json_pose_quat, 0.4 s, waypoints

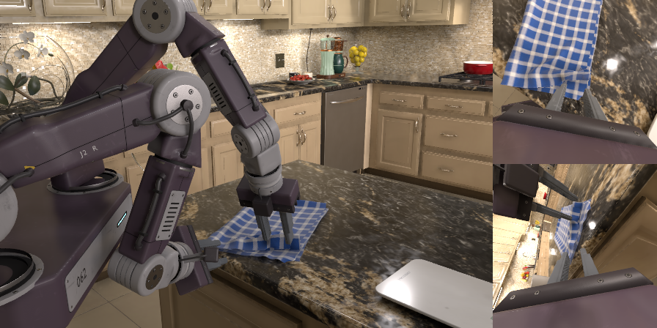R 320 152 42, 37 86 -36, 37 -49 -79, 26. L 445 203 58, 16 38 -91, 92 -38 0, 38. Camera 410 -694 480, -3 96 -28, 100 2 -3
{"right": {"position": [0.320, 0.152, 0.042], "rotation": [0.503, -0.822, -0.064, -0.261], "gripper": 0.026}, "left": {"position": [0.445, 0.203, 0.058], "rotation": [0.115, -0.814, -0.543, -0.174], "gripper": 0.038}}

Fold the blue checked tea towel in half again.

{"right": {"rotation": [0.502, -0.821, -0.065, -0.262]}, "left": {"position": [0.439, 0.200, 0.017], "rotation": [0.136, -0.814, -0.525, -0.211]}}
